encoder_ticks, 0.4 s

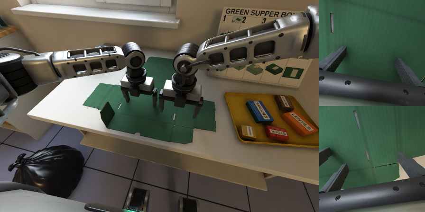R joints 104 10 -118 95 -77 64 -98, 410 -8 46, 0 0 -100, -6 -100 0, 110. L joints 74 37 -86 95 77 -85 54, 459 150 15, 1 0 -100, -7 -100 0, 109. Torso joints 359. Base. Camera 112 11 428, 63 11 -77, 17 -99 0
3231,2166,705,3130,1170,2776,934,110,2894,2467,1071,3129,2922,1076,2665,109,359,0,0,2048

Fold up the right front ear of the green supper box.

3263,2261,681,3263,1135,2759,968,61,2876,2472,1063,3115,2914,1094,2653,110,358,0,0,2048
